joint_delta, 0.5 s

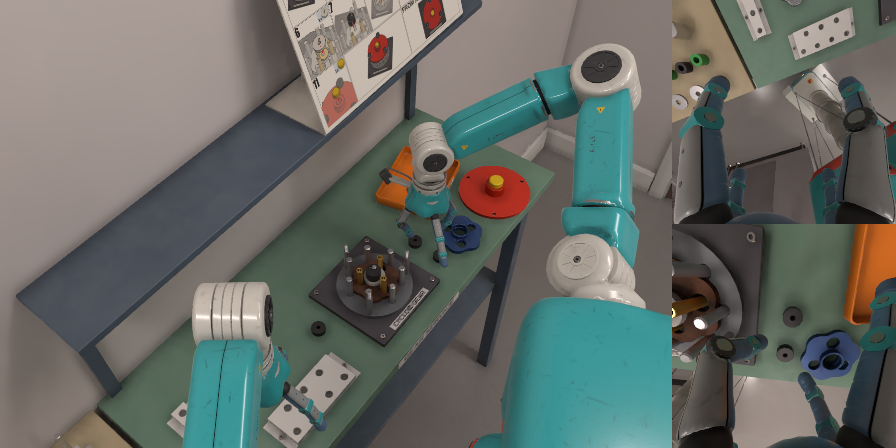R joints 62 111 -81 120 -82 64 -9, 302 -509 80, -1 0 -100, -86 -50 1, 48, tips 0 -30 123, 96 0 109, 0 30 123, -96 0 109. L joints 116 32 -74 81 -63 97 -15, 419 17 322, 0 0 -100, 0 -100 0, 126, tips 0 73 123, 73 0 123, 0 -73 123, -73 0 123. Torso joints 457. Camera 197 328 1100, 21 -61 -77, -96 -27 -5

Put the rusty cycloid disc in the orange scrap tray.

R566321559482471604498499t500500500i501500500m500500500r500500500 L500500500501500500501500
